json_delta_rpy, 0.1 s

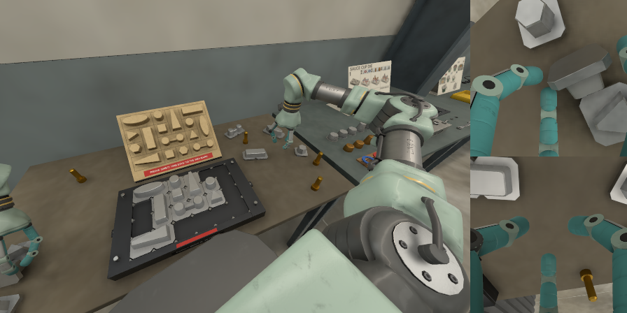R 431 -511 80, -1 0 -100, -82 -57 1, 45, tips 0 -30 146, 27 15 146, -26 15 147. L 489 375 15, -59 18 -79, 30 95 0, 56, tips 0 78 147, 14 -8 146, -13 -8 146. Base. Camera 95 -46 499, 61 -40 -69, -55 -84 0

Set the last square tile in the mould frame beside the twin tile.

{"left": {"position": {"x": -0.7, "y": -0.1, "z": -0.6}, "grip": 0.39}}
